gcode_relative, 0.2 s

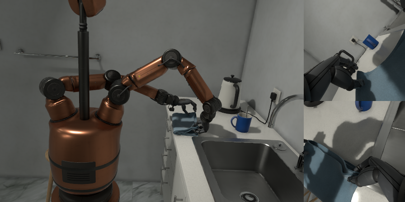R -1 -591 953, 58 60 -55, 0 -67 -74, 1, tips 9 31 105, 15 44 106, 4 46 106, -10 38 101. L 177 -602 967, 9 -56 -82, -11 82 -57, 30, tips 12 -18 105, 18 -60 105, 4 -61 105, -10 -61 102. Camera -1311 -255 1590, 93 -6 -35, -4 -100 7

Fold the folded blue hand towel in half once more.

T1 G91 G1 X0.0 Y0.0 Z0.0 A0.0 B0.0 C0.0 S0.0
T1 M100 (thumb) -0.8 -7.8 3.1
T1 M100 (index) 0.7 6.3 2.3
T1 M100 (middle) -0.4 4.0 1.0
T1 M100 (ring) 0.2 5.1 0.7
T2 G91 G1 X0.9 Y1.0 Z1.5 A0.0 B0.0 C0.0 S30.4
